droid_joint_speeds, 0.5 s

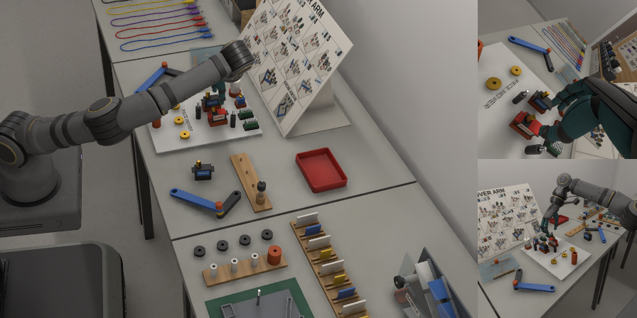R joints 31 64 87 50 -33 92 -70, 547 92 99, 1 0 -100, -10 99 0, 37, tips 13 14 104, 18 64 105, 3 64 105. Torso joints 346. Camera 353 -1159 1134, 14 69 -71, 99 -16 4

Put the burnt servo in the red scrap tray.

[0.00, 0.01, 0.00, 0.00, 0.00, 0.00, -0.02, 0.54, 0.000, 0.000, 0.000, 0.000, 0.000, 0.000, 0.000, 0.000, 0.000, 0.000]
